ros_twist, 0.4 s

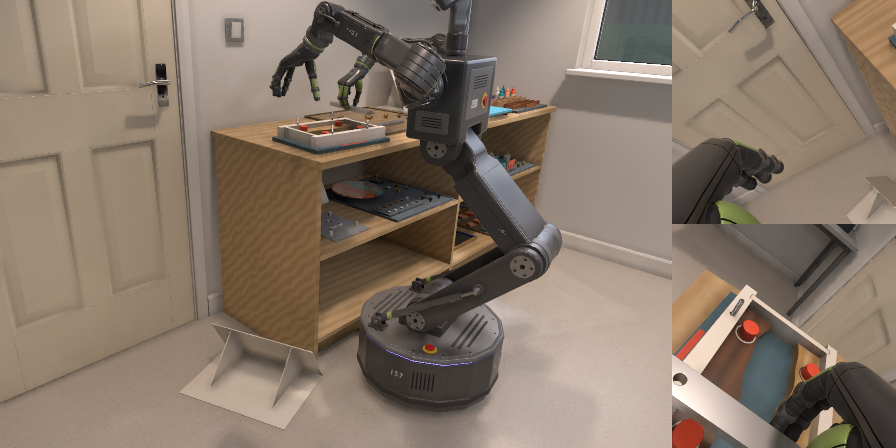R 447 -104 949, 0 0 -100, 33 94 0, 19, tips 15 30 124, 22 65 125, 6 65 125, -10 40 59, -20 38 54. L 283 432 1057, 0 0 -100, -100 0 0, 96, tips 15 12 123, 21 -106 124, 4 -106 125, -13 -107 122, -28 -104 102. Base. Camera -586 1580 1254, 50 -78 -37, -83 -55 3

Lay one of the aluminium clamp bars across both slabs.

right_twist: {linear: {x: -0.001, y: 0.003, z: -0.026}, angular: {x: 0.02, y: 0.02, z: 0.18}}
right_gripper: {position: 0.005}
right_thumb: {thumb_x: 0.000, thumb_y: 0.000, thumb_z: 0.000}
right_index: {index_x: 0.000, index_y: 0.000, index_z: 0.000}
right_middle: {middle_x: 0.000, middle_y: 0.000, middle_z: 0.000}
right_ring: {ring_x: 0.000, ring_y: 0.000, ring_z: 0.000}
right_little: {little_x: 0.000, little_y: 0.000, little_z: 0.000}
left_twist: {linear: {x: 0.000, y: 0.000, z: 0.000}, angular: {x: 0.00, y: 0.00, z: 0.00}}
left_gripper: {position: 0.096}
left_thumb: {thumb_x: 0.000, thumb_y: 0.000, thumb_z: 0.000}
left_index: {index_x: 0.000, index_y: 0.000, index_z: 0.000}
left_middle: {middle_x: 0.000, middle_y: 0.000, middle_z: 0.000}
left_ring: {ring_x: 0.000, ring_y: 0.000, ring_z: 0.000}
left_little: {little_x: 0.000, little_y: 0.000, little_z: 0.000}
cmd_vel: {linear: {x: 0.000, y: 0.000}, angular: {z: 0.000}}
